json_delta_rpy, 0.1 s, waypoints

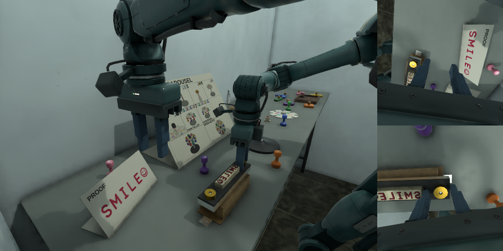R 410 41 73, 0 0 -100, -12 -99 0, 40. L 559 258 202, 0 0 -100, 98 -22 0, 40. Base. Camera 373 534 374, 35 -86 -37, -93 -37 -2

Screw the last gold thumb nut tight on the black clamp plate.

{"right": {"position": {"x": -0.4, "y": -0.3, "z": 5.0}, "rotation": {"roll": 0.1, "pitch": 0.0, "yaw": -0.2}}, "left": {"position": {"x": -0.3, "y": -0.3, "z": -0.8}}, "base": {"forward": 0.3, "left": 0.2, "turn_left": 0.0}}
